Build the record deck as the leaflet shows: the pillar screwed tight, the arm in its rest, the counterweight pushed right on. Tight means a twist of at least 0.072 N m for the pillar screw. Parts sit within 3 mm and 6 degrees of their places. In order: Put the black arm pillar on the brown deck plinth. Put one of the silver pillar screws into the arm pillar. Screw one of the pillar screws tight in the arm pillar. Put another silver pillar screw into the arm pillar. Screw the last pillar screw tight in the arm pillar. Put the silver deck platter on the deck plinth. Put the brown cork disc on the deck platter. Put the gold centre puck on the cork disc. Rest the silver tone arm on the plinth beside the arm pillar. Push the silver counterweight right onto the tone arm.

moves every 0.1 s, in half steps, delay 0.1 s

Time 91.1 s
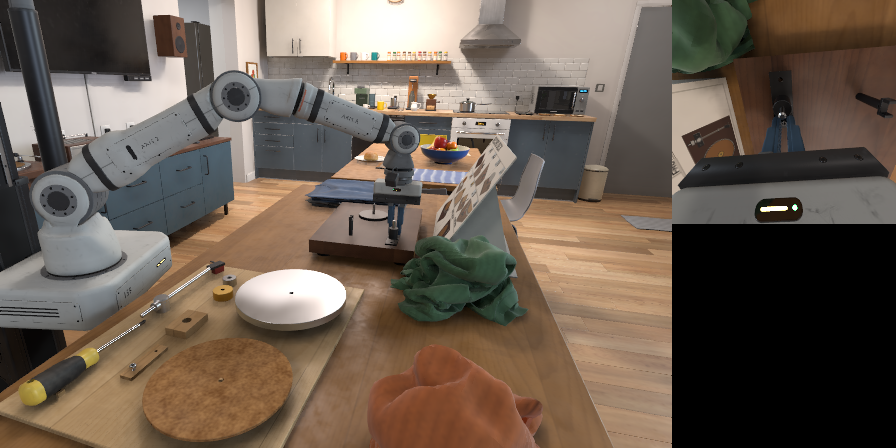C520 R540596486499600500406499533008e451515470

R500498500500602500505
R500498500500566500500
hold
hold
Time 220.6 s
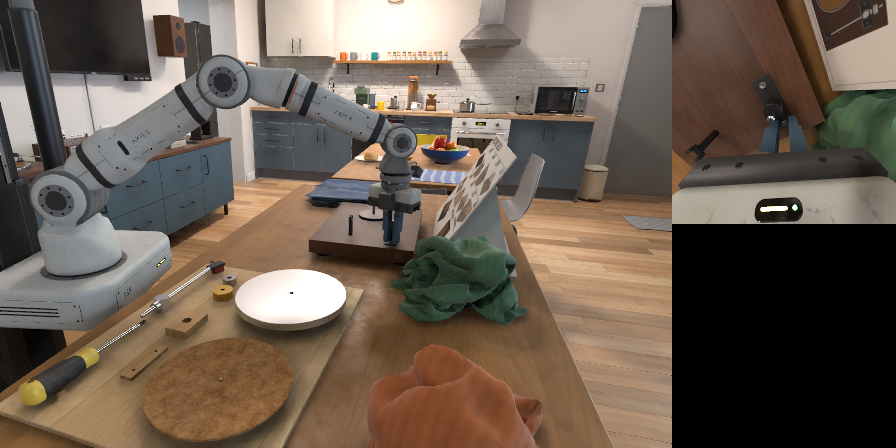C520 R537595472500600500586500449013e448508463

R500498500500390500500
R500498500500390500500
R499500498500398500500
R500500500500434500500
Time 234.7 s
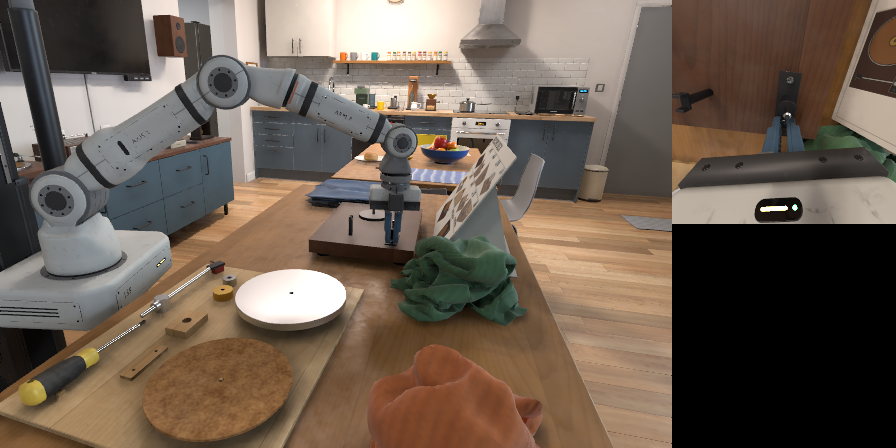C520 R536595472500600500600500496007e448508463

R500498500500512500500
R500498500500512500500
R500500500500498500500
hold
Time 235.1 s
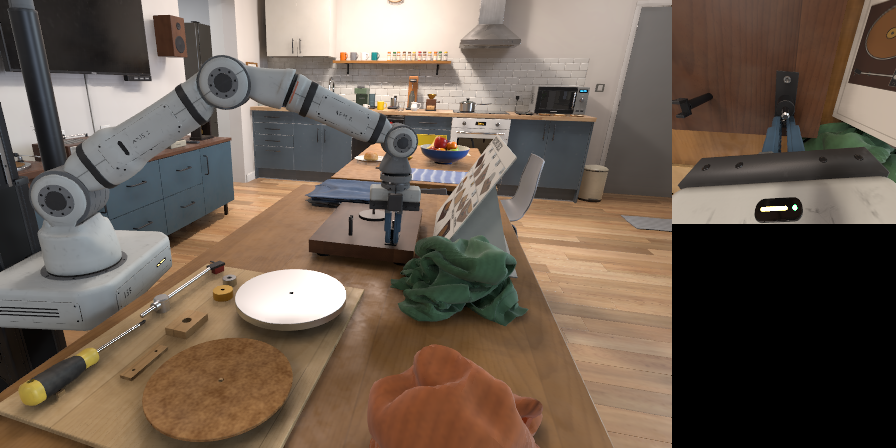C520 R536595472499600500599501489007e448508463

hold
hold
hold
R500500500500500500515
R500500500500500500507
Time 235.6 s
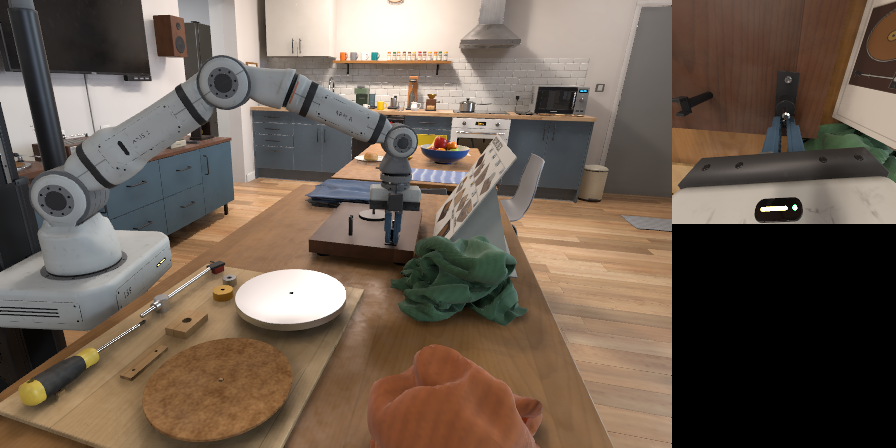C520 R536595472499600500600501492007e449508463

hold
hold
hold
hold
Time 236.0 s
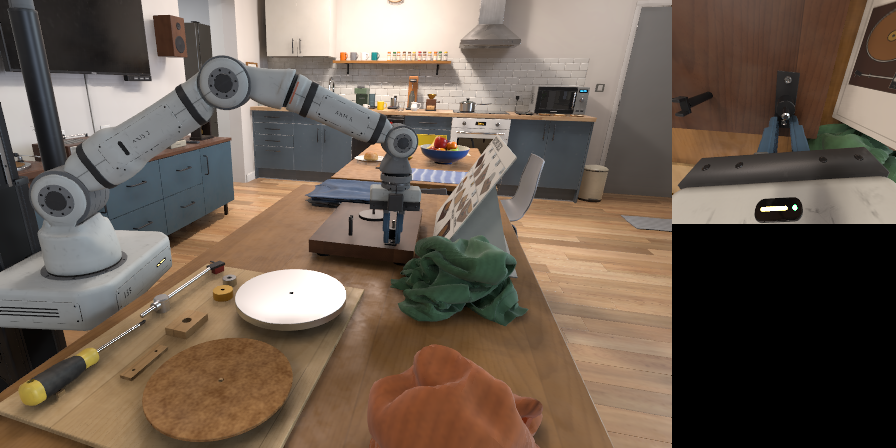C520 R537595472499600500600501492014e449508463

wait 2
R500480500
R500458500
R498430501
R497416500499502498504
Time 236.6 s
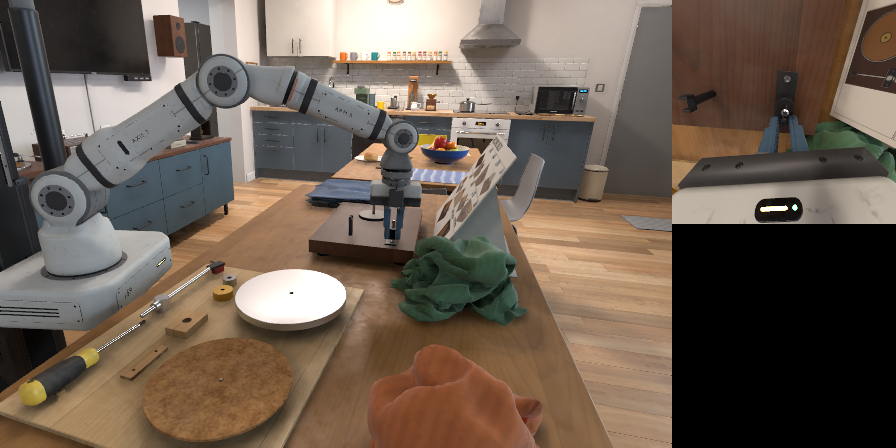C520 R537592472499600500600501492014e448507463

R496428498496514495500
R494454495495526489507
R489472491493534487500
R481472487493534487504
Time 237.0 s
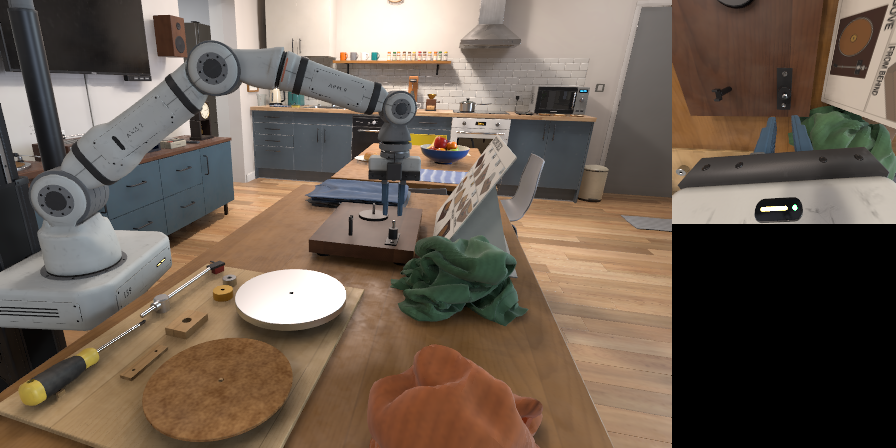C520 R536578471503600498598496483021e443501463

R471474484493534487500
R464478481492534486504
R459480478492534486500
R458482476493534487503
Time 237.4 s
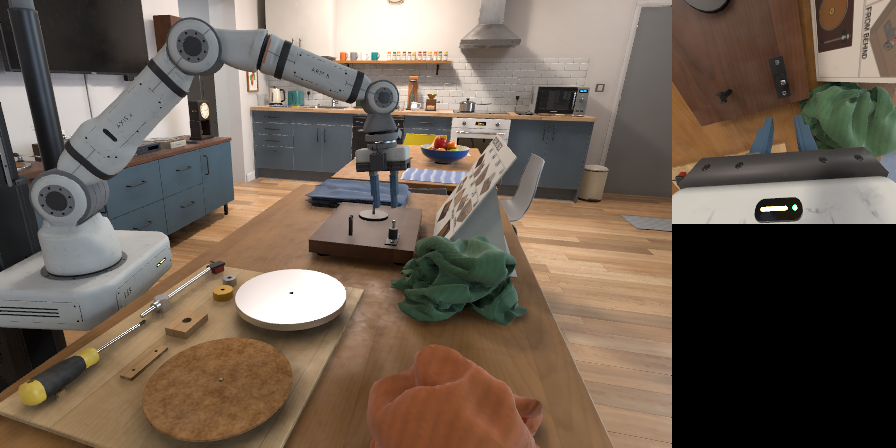C520 R531573468512599491590486459029e434491463

R457484474493534487500
R455488476492534489504
R454490477491534487500
R454492477491534487505
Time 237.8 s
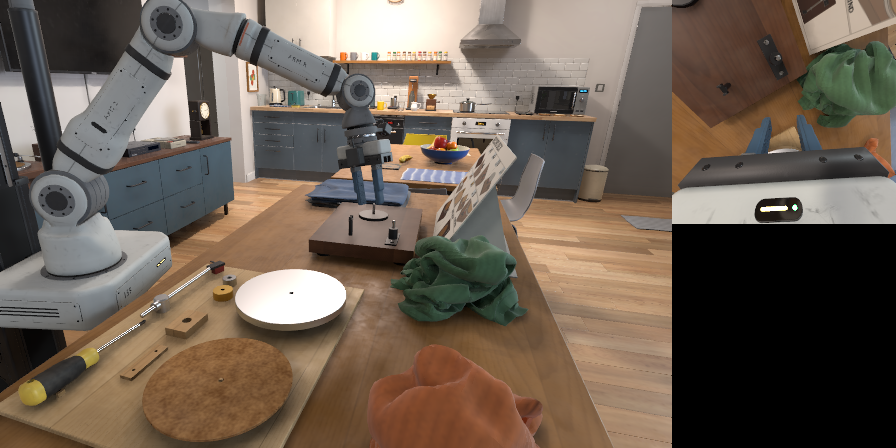C520 R522570463518597482576475440036e424483462

R455494478489532485500
R456498477487528485506
R455500476479522485500
R451498473472516485506
